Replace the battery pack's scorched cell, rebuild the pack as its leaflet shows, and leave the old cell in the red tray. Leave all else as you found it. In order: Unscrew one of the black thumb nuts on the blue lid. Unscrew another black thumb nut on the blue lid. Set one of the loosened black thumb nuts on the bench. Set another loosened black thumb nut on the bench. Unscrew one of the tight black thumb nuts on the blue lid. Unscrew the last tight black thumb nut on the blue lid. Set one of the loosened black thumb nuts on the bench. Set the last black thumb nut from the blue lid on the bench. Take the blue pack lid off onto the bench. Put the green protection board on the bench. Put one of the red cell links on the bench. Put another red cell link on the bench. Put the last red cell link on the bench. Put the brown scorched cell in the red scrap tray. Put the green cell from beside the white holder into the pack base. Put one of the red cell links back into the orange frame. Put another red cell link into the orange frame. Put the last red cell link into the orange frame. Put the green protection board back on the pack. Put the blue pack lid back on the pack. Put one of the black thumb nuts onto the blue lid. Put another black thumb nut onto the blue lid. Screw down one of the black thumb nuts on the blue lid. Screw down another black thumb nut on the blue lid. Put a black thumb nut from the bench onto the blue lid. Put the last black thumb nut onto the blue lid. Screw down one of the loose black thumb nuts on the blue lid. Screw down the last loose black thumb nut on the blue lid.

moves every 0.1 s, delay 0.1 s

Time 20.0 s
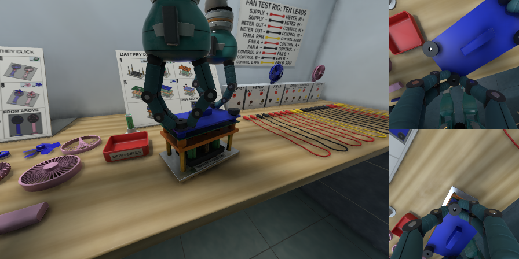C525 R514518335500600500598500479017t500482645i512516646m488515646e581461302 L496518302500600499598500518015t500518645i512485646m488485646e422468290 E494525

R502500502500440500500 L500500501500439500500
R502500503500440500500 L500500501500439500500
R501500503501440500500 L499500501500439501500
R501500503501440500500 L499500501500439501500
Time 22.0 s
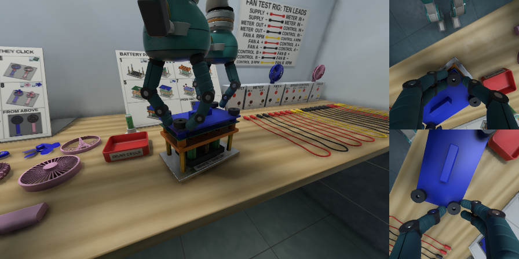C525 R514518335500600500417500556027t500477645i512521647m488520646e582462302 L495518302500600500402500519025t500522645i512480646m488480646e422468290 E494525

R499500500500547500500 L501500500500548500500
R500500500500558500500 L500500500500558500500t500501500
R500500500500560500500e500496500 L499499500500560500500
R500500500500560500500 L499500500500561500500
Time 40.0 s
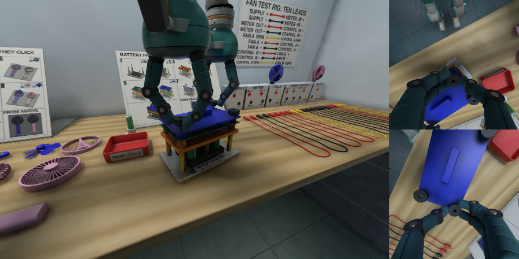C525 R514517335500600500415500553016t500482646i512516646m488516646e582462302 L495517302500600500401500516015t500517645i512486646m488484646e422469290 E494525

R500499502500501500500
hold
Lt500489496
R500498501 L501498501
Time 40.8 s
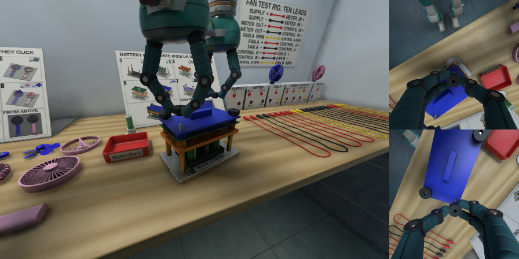C525 R516511334500600500424500565016t500483645i512516646m488516646e583459301 L493511302500600500404500529015t500517645i512486646m488484646e421465289 E494525

R522498484500545500500e526493491 L475497497500543500500t500492497i500506498
R523501483500549500500 L473501497500547500500t500491497m500506498
R523504482500550500500 L473505498500547501500t500490496i500508497m500507497
R523503482500551500500 L472506499500548501500t500489496i500509497
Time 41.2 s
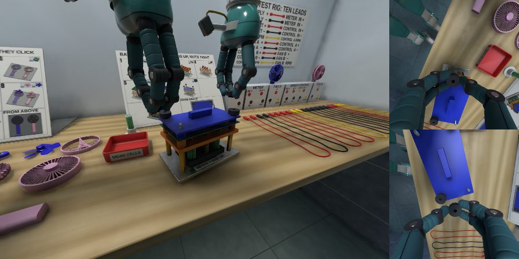C525 R526510327500600501484499599016t500483645i512516646m488516646e595457297 L482511301500600500442500582015t500517645i512485646m488484646e410466285 E494525

R523503482499551500500 L472509498500549500500
R522504483499550500500 L473513498500548500500
R523507484500550500500e523495485 L473518498500548500500
R524512484500550500500e523496484 L473523498500548501500
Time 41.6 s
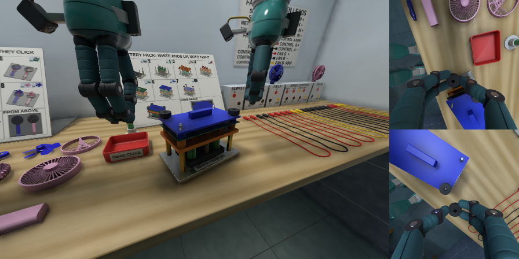C525 R536513319500600500556500583016t500483645i512516646m488516646e605456291 L470517300500600500511500599015t500517645i512486646m488484646e399470279 E494525

R523522484500549500500e523503484 L472528499500548501500
R522534484499545500500e520510486 L472532500500548500500
R517544489499534500500e515516490 L473535499500547500500e478510480
R511548495500522500500e508520495 L476536497500544500500e481509482
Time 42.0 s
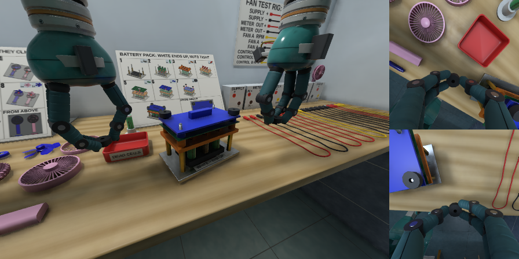C525 R545526313500600500594500534016t500483645i512516646m488516646e614459285 L459530300500600500572500569015t500517645i512486646m488484646e390474271 E494525

R506540497500513500500e502517499 L481530497500536500500
R503528497500508500500 L487522498500525500500
R501512499i500494498m500491496 L493509500500513500500
Lt500491497i500508497m500506498
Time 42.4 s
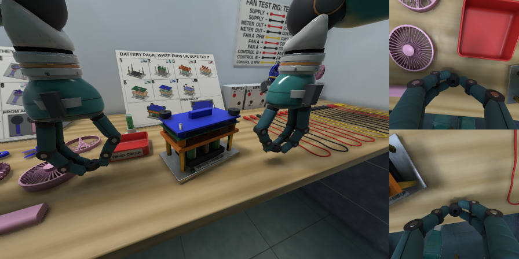C525 R547539312500600500598500520016t500483645i512516646m488516646e614465285 L453540299500600500593500536015t500517645i512486646m488484646e385477267 E494525

R500500500 Lt500493498i500506498m500504499
hold
R499501500 L500501500
R499506500 L499506500
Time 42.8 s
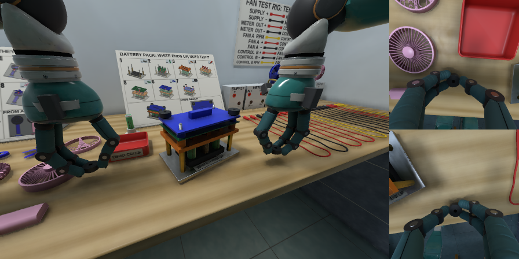C525 R547539312500600500598500520016t500483645i512516646m488516646e614465285 L452540299500600499593500536015t500517646i512485646m488484646e385477267 E494525

R499512500 L499512499
R499514499 L499514499
R499513499t500509497i500495499m500493498 L500511499t500494498i500505498m500503499
R500508499t500503499i500498500m500497499 L500506500501501500500t500498499i500502499m500501499
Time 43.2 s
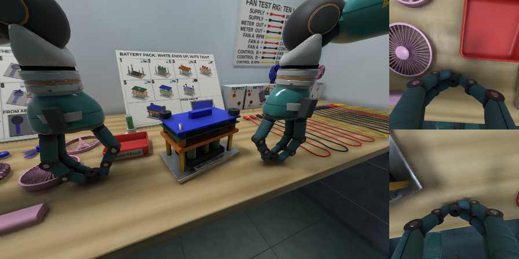C525 R546544312500600500598500520016t500483645i512516646m488516646e614468285 L452545298500600499593500536015t500517646i512485646m488484646e385480266 E494525

Rt500499500i500501500m500501500 Lt500501500i500499500m500499500
R500500500t500498500i500502500m500502500 L499500499500500500500t500502500i500498500m500498500
Rt500497500i500503500m500503500 Lt500503500i500497500m500497500
Rt500496500i500504500m500504500 L500500500t500504500i500496500m500495500
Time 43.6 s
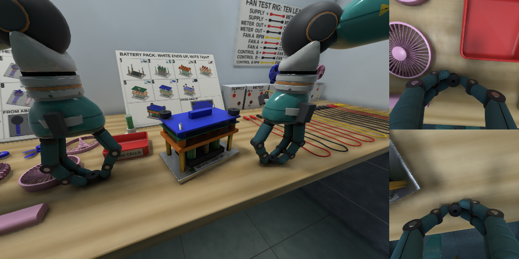C525 R546545311500600500598500520021t500481646i512518646m488519646e614468285 L452545298500600500594500535020t500520646i512483647m488481646e385480266 E494525

Rt500493500i500507500m500507500 Lt500507500i500491500m500492500
Ri500505500m500505500 Li500493500m500495501
hold
Lt500501500
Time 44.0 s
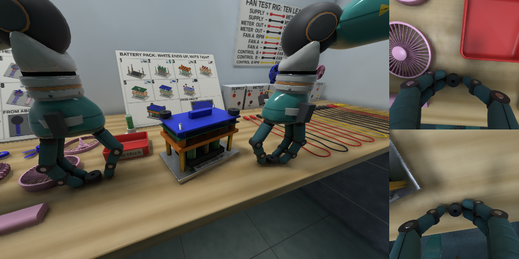C525 R546545311500600500598500520034t500474646i512524646m488525646e614468285 L452545298500600500594500535034t500526646i512475647m488475647e385480266 E494525

Ri500501500
hold
R500498500 L500498500
R500488499 L500488501
R499475499500502500500 L500475501500501500500
R498463499500507500500 L505466502500509500500
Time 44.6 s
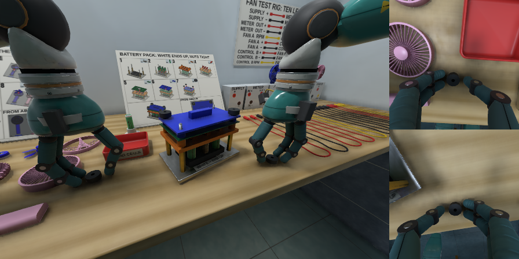C525 R546542311500600500598500520034t500474646i512525646m488525646e614465285 L452542299500600500594500535034t500526646i512475647m488475647e385477266 E494525

R497456500500515500500 L511463503500520500500
R496454503500527500500 L515466507500533500500
R494458505499538500500e494480503 L517471509500543500500
R490470506499544500500e491484506 L517476509500548500500
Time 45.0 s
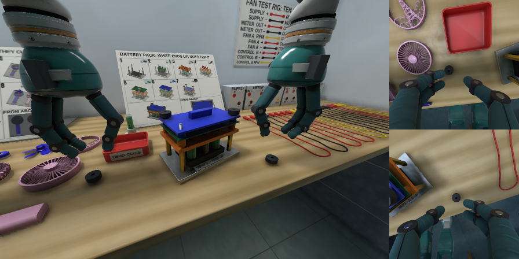C525 R545523312500600500599500490034t500474646i512525646m488525646e614457285 L457527301500600500600500499034t500526646i512475647m488475647e389470272 E494525

R487480506500548500500e488489508 L517477509500549500500
R487487506500550500500 L518479509500549500500
R488489506500549500500 L518482511500548500500
R489492505500550500500 L518486510500549500500
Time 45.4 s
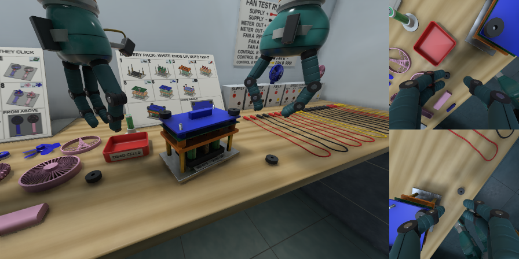C525 R540515314500600500569500427034t500474646i512525646m488525646e609454288 L464518305500600500574500433034t500526646i512475647m488475647e396467277 E494525

R489494504500550500500 L518488509500549500500
R488495504500550500500e489494507 L519491509500549500500
R488495504500550500500 L520492510500549500500
R488496504500549500500 L520494510500548500500
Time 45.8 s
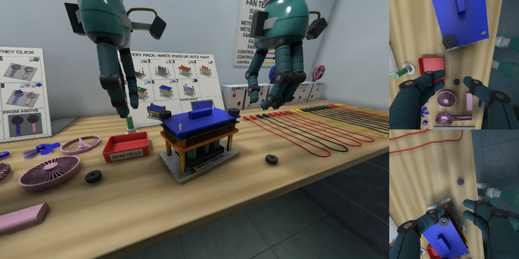C525 R534512316500600500501500400034t500474646i512525646m488525646e604452291 L472512309500600500511500401034t500526646i512475647m488475647e405465283 E494525

R488496505500549500500 L520494510500548500500
R488498505500550500500 L520497510500549500500
R488499505500550500500 L518498510500548500500
R488499505500550500500e488494505 L516498509500545500500
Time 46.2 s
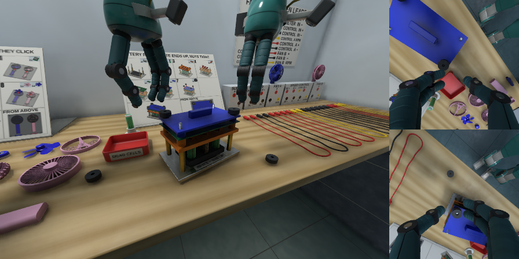C525 R529510318500600500434500425034t500474646i512525646m488525646e599451294 L481510313500600499443499418034t500526646i512475647m488475647e414465287 E494525

R488498505500549500500 L514499507501539499500
R488498505500545500500 L509499504501523499500
R491500503500538500500 L503501501500508500500
R495499502501523500500
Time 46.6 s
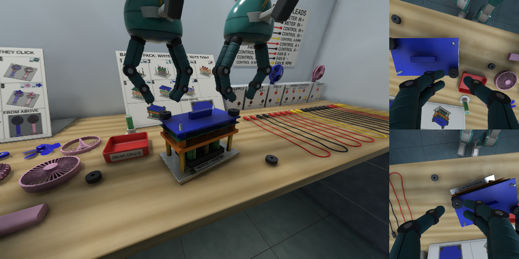C525 R524510320500600499401500484034t500474646i512525646m488525646e594449296 L486510315500600500413500451034t500526646i512475647m488475647e417465288 E494525

hold
R500500500500501501500
hold
R500502500500500500500 L500501500
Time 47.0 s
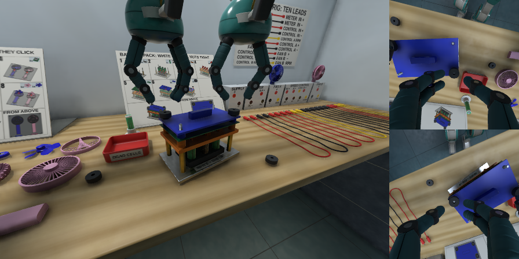C525 R523510321500600500400500498034t500474646i512525646m488525646e594449296 L486510315500600500412500452034t500526646i512475647m488475647e417465288 E494525

R500510500 L500510500
R501519500 L500519500
R501521500 L500521500
R500517500t500505500i500496500m500496500 L500517501t500495500i500504500m500505500
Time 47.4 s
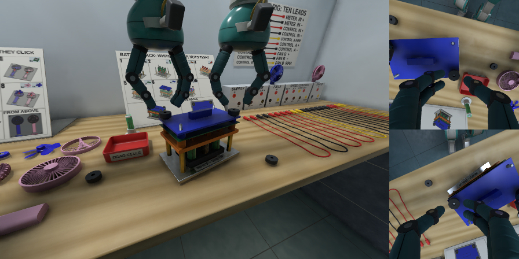C525 R524515321500600500400500498034t500474646i512525646m488525646e594452296 L486516315500600500412500452034t500526646i512475647m488475647e417468288 E494525

R499510500t500511500i500489500m500489500 L500510500t500489500i500511500m500511500
Rt500504499i500497500m500498500 Lt500496499i500503499m500504499
Rt500503500i500498500m500498500 Lt500497500i500502500m500503500
Rt500502500i500499500m500499500 Lt500498499i500501500m500501499
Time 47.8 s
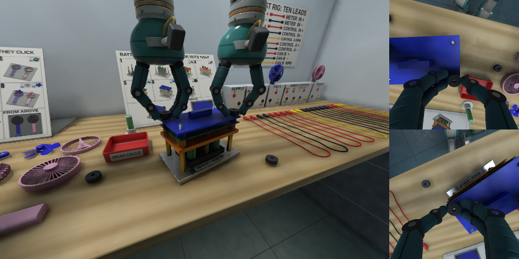C525 R524519321500600500400500498022t500480646i512519647m488519647e594454297 L486519315500600500412500452021t500520646i512481646m488482647e417469288 E494525

Rt500507498i500495499m500495499 Lt500493498i500505499m500505499
Rt500511496i500492498m500492498 Lt500489496i500508498m500508498
Rt500511496i500492498m500492498 Lt500486495i500509497m500509497
Ri500492497
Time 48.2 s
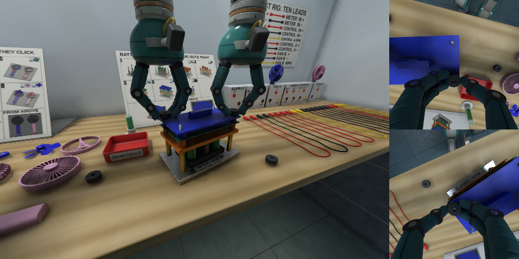C525 R524519321500600500400500498017t500482645i512517646m488515646e594454297 L486519315500600500412500452017t500519645i512484646m488484646e417470288 E494525

Rt500511496m500495498
R500499500500496500500i500492497 L501499501500496500500
R499499500500475500500 L501499501500475500500
R499499500500453500500 L501499501500452500500
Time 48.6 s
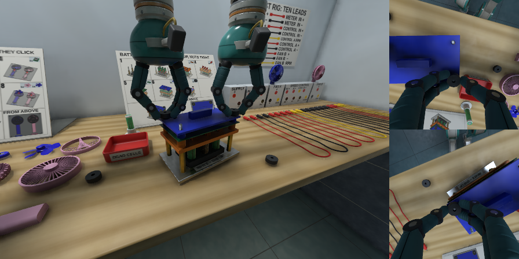C525 R524519321500600500402500482016t500482645i512517646m488514645e594454297 L486519315500600500421500439017t500518645i512484646m488485646e417470288 E494525

R499499500500442500500e500500500 L500499501500442500500
R499499500500440500500 L500499501501439500500
R499499499500439500500 L500499501501438500500
R500499499500439500500 L499499501500438500500
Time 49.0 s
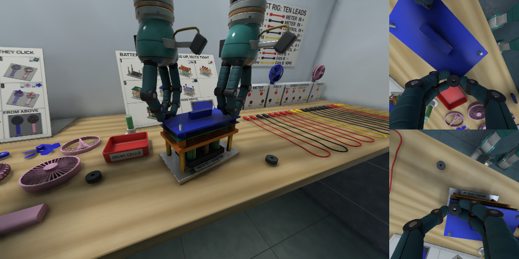C525 R523519321500600500450500413016t500482645i512517646m488514645e594455297 L486519315500600500496500400017t500518645i512484646m488485646e417470288 E494525

R500499500500439500500 L499499501500439500500
R500499500500439500500e500500500 L499499501500438500500
R500499500500440500500 L499499501500438500500
R501499500500439500500 L499499501500438500500
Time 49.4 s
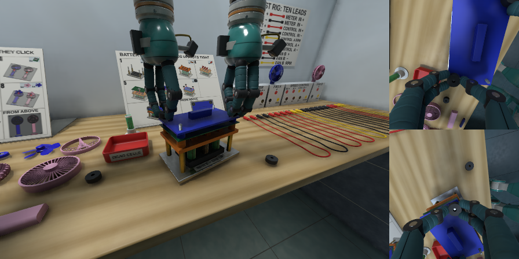C525 R523519321500600500537500407016t500483645i512517646m488515646e594456297 L486519315500600500576500435017t500518645i512484646m488485646e417471288 E494525

R501499500500440500500 L499499500500439500500
R501499500500439500500 L499498500500439501500
R501500500501440500500 L499498500500440501500
R501500501501440500500e501499500 L499498500500439500500
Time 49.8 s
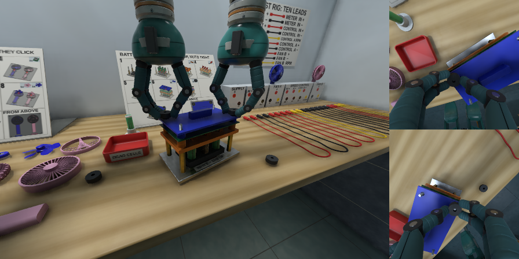C525 R523519320500600500596500472016t500483645i512516646m488515646e594458297 L486519316500600500598500518017t500518645i512484646m488485646e418472288 E494525

R501499501500440500500 L499498500500439500500e499499500
R501499501500439500500 L499498500500439500500
R501500501500440500500 L500498500500439500500
R501500501501440500500 L500498500500439500500e500498500
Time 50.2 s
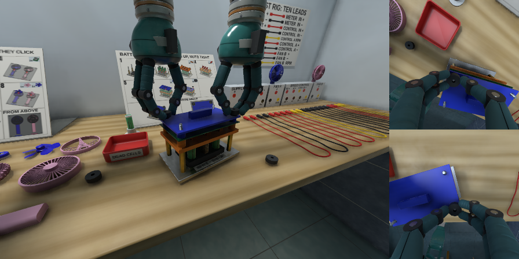C525 R523519320500600499582500557016t500483645i512516646m488515645e594458297 L486519316500600500547500588017t500518645i512484646m488485646e417473288 E494525

R501500501501440500500 L500498500499440500500e498489501
R501499501500439500500 L500498499499439500500
R500499501500439500500 L500498499500439500500
R499500502500439501500 L501498499500439500500
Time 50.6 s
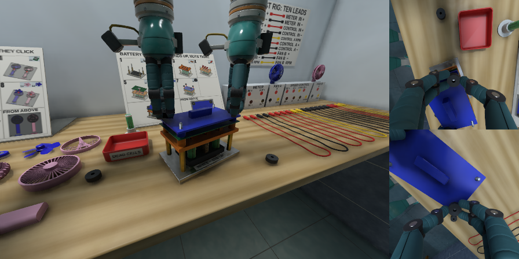C525 R524518320500600500507500600016t500483645i512516646m488514645e595459297 L486518316500600500460500592017t500518645i512484646m488485646e417470288 E494525

R499499502500440501500e500499500 L501498500500440500500
R499499501500440500500 L501498500500440500500
R498499501501439500500 L501497500500439500500
R498499501500443501500t500508497i500495499m500496499 L501498500500443500500t500491496i500505498m500506498
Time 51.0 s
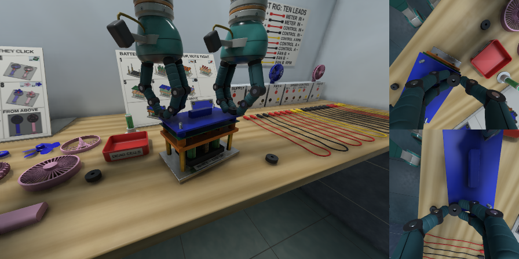C525 R524518321500600500427500568016t500482645i512516646m488514645e595459297 L486518316500600500404500526017t500518645i512484646m488485646e417471288 E494525

R498499501500464501500t500503499i500498500m500499500 L501498501500464500500t500497499i500502499m500502499
R498499500500487500500t500499500i500501500m500501500 L501498501500487499500t500501500i500499500m500499500
Rt500498500i500502500m500503500 L501498501t500502500i500498500m500498500
R499500500500500500500t500498500i500504500m500504500 Lt500502499i500496500m500496500
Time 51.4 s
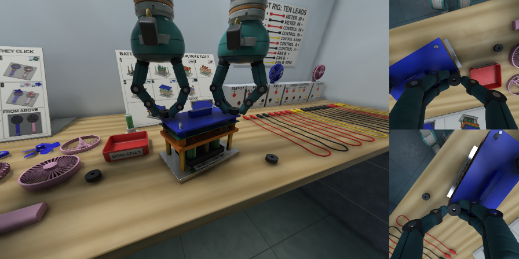C525 R523518321500600500409500541019t500480646i512517646m488515646e594460297 L486518316501600500400501494020t500521646i512483646m488484646e417471288 E494525

Rt500498500
R500500500t500499499 Lt500501500
hold
R500500500500504500500m500502500 L500500500500504500500
